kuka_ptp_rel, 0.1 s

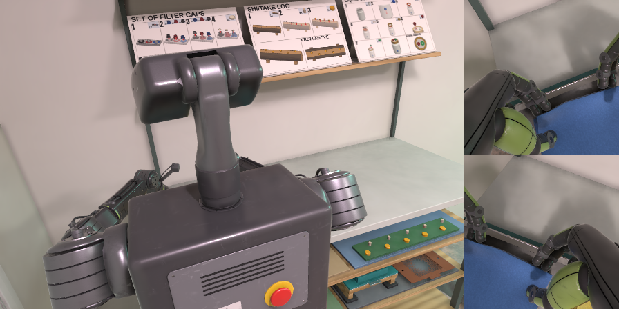R joints 57 17 -49 64 49 -65 42, 637 -76 57, -17 39 -91, 98 -2 -19, 26, tips 15 26 124, 23 67 125, 6 67 125, -10 40 66, -21 39 59. L joints 63 15 -61 59 57 -60 44, 640 35 57, -18 -39 -90, -98 2 19, 26, tips 15 -26 124, 24 -67 125, 6 -67 125, -10 -41 64, -21 -39 60. Torso joints 470. Base. Camera -353 82 699, 88 -25 -41, -31 -95 -9

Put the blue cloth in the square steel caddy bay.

R: PTP_REL {A1 0.13, A2 0.12, A3 0.07, A4 0.40, A5 0.02, A6 -0.39, A7 0.20}
R: GRIP(31.1)
L: PTP_REL {A1 0.16, A2 0.16, A3 -0.04, A4 0.54, A5 -0.50, A6 -0.01, A7 0.36}
L: GRIP(31.2)
L: SET_ring({ring_x 0.0, ring_y 0.0, ring_z 1.4})
